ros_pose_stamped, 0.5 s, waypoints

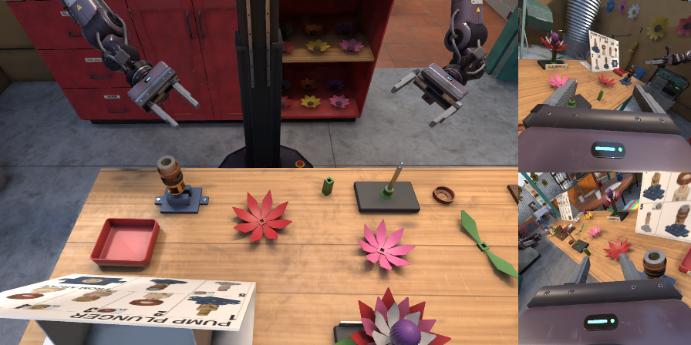R 367 -198 230, 62 70 -36, 61 -72 -34, 55. L 365 348 208, 55 -83 -7, -80 -55 26, 110. Base. Camera 927 -45 678, -64 1 -77, 6 100 -4
right_pose: {position: {x: 0.3666, y: -0.1976, z: 0.2303}, orientation: {x: -0.803, y: -0.192, z: -0.462, w: 0.323}}
right_gripper: {position: 0.0554}
left_pose: {position: {x: 0.3653, y: 0.3479, z: 0.2084}, orientation: {x: 0.683, y: -0.260, z: 0.554, w: 0.398}}
left_gripper: {position: 0.1100}
base: {forward: 0.0000, left: 0.0000, turn_left: 0.000}

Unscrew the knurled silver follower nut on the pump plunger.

right_pose: {position: {x: 0.3825, y: -0.2079, z: 0.2243}, orientation: {x: -0.883, y: -0.052, z: -0.383, w: 0.266}}
left_pose: {position: {x: 0.3655, y: 0.3479, z: 0.2083}, orientation: {x: 0.683, y: -0.261, z: 0.554, w: 0.398}}
base: {forward: 0.0000, left: 0.0001, turn_left: 0.000}
